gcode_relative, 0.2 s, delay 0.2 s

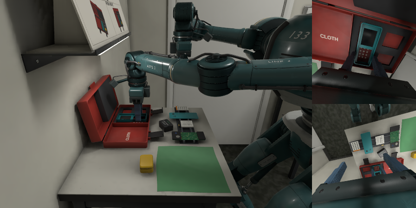R 401 -115 180, 0 0 -100, 0 100 0, 110. L 563 -65 33, 0 0 -100, 0 -100 0, 49. Base. Camera 479 592 378, 2 -91 -42, -100 -2 -1

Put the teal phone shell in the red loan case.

T2 G91 G1 X-0.1 Y-0.2 Z1.0 A0.0 B0.0 C0.0 S44.4
